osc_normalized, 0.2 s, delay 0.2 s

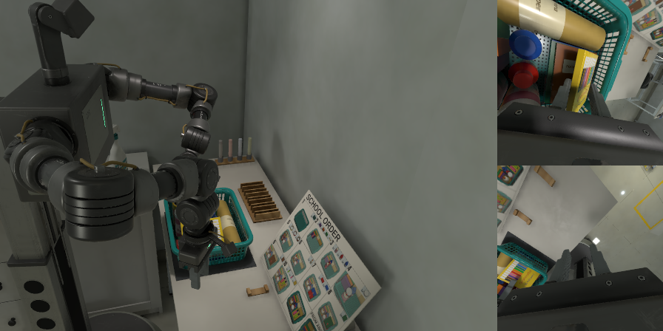R 428 -383 1103, 0 0 -100, -42 -91 0, 36. L 428 -4 968, 22 -42 -88, 17 -87 46, 34. Base. Camera 452 -1072 1820, 10 86 -51, 100 -9 4

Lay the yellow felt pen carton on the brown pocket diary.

[0.000, 0.000, 0.000, 0.000, 0.000, 0.000, 0.34, -0.012, 0.058, -0.066, 0.000, 0.000, 0.000, 0.38, 0.000, 0.000, 0.000]
